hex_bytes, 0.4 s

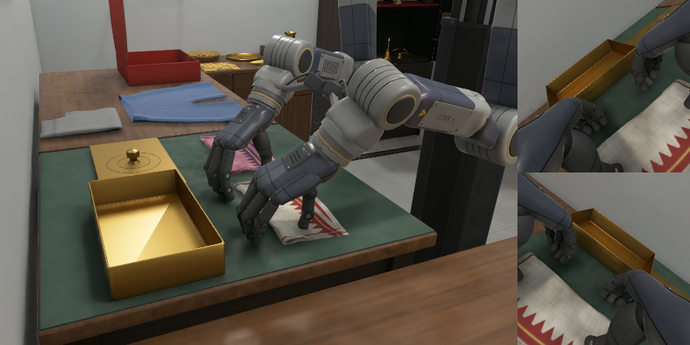R -17 343 701, 7 99 -15, -82 -2 -57, 58, tips 16 8 125, 21 82 126, 4 81 125, -13 82 122, -28 84 109. L 32 343 584, -5 99 15, 98 2 19, 59, tips 16 -7 125, 21 -82 125, 5 -81 125, -13 -83 121, -28 -84 109. Base. Camera 359, 1 41 91, 100 -1 0

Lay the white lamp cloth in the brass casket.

7FA81D8038008008008FA7F68277F08008008007FB80C8078008008008008008008017DE7FE8008008007728007D97F88008008007FF7F2804800800800800800800800800800
